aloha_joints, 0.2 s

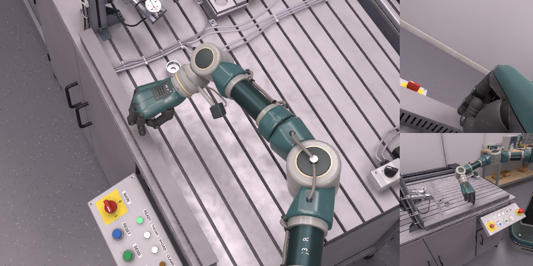R joints 59 88 -71 53 152 -73 -85, 446 -590 68, 19 24 -95, 77 56 30, 0, tips 22 45 81, 17 49 124, 6 43 75, -10 40 66, -23 38 60. Torso joints 579. Camera 215 21 1366, 8 -44 -89, -95 -29 6
[1.035, 1.529, -1.238, 0.922, 2.649, -1.277, -1.484, 0.00, 0.022, 0.045, 0.081, 0.017, 0.049, 0.124, 0.006, 0.043, 0.075, -0.010, 0.040, 0.066, -0.023, 0.038, 0.060, 0.579]

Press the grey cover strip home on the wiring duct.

[1.018, 1.524, -1.245, 0.918, 2.667, -1.267, -1.503, 0.00, 0.021, 0.045, 0.081, 0.018, 0.046, 0.123, 0.006, 0.043, 0.075, -0.010, 0.040, 0.067, -0.023, 0.038, 0.060, 0.579]
